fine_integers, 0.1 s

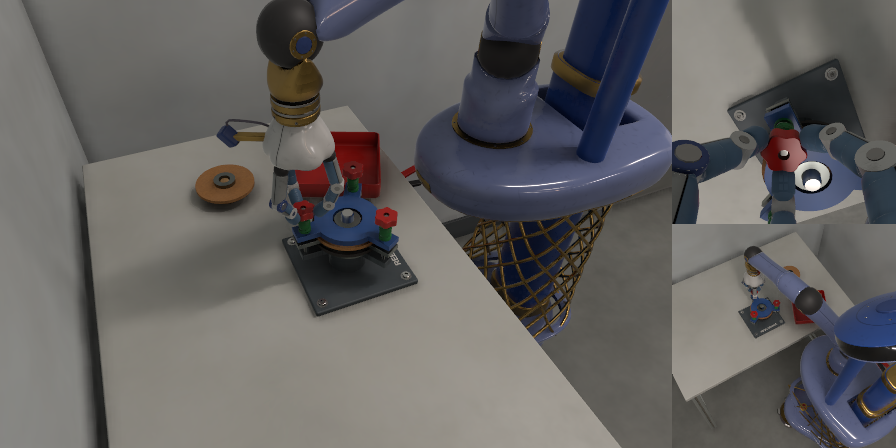R 524 210 147, 0 0 -100, -81 -59 0, 27, tips 0 -21 148, 19 10 148, -19 10 148. Camera 673 758 647, -25 -68 -69, -94 35 -1
52408,20950,14698,-27976,14244,-24,2709,0,-2120,14779,1896,1049,14811,-1907,1049,14815

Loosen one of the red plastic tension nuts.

52392,20952,14472,-28280,13633,-23,1065,0,-720,13879,-204,-51,13411,193,-151,13415
